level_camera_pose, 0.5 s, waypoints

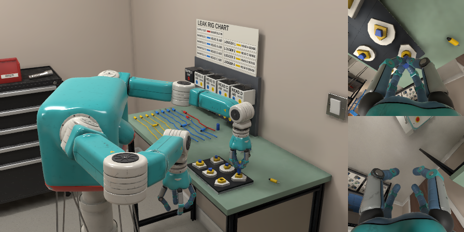R -2 653 975, 0 100 0, 98 0 20, 41, tips 0 -28 123, 28 0 123, 0 27 123, -27 0 123. L 236 680 1282, 0 100 0, 88 0 47, 7, tips 0 11 123, 9 0 123, 0 -10 123, -11 0 122. Base. Camera 752, -1 35 94, 100 2 0
R500663494500600500598500520041t500500500i500500500m500500500r500500500 L559670571500600500588500547007t500500500i500500500m500500500r500500500 B500500500

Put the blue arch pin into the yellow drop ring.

L559673571500600501588500547000t500484491i478500485m500524485r522500486
